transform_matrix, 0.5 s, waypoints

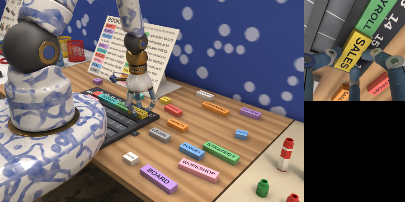R 434 56 40, 11 3 -99, 99 0 11, 33, tips 0 -30 147, 18 12 148, -18 11 146. Base. Camera -199 -583 514, 66 61 -44, 68 -73 1
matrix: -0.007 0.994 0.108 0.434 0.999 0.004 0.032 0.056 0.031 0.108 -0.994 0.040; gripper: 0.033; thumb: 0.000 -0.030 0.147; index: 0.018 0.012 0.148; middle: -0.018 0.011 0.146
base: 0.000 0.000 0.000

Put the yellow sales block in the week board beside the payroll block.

matrix: -0.006 0.994 0.107 0.435 0.999 0.003 0.032 0.057 0.032 0.107 -0.994 0.038; gripper: 0.018; thumb: 0.000 -0.019 0.144; index: 0.016 0.006 0.146; middle: -0.016 0.005 0.145
